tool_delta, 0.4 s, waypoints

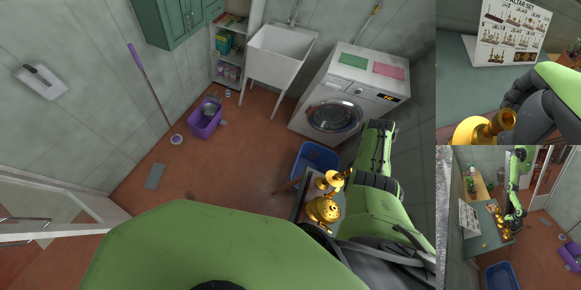R 607 629 205, 0 100 2, 19 2 -98, 27, tips 11 25 124, 24 67 126, 7 68 126, -10 43 56. Base. Camera 932, 0 88 48, 100 0 0

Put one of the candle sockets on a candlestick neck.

R499500500501500473515t503494500i500510500m499506499r500497506 B500500500
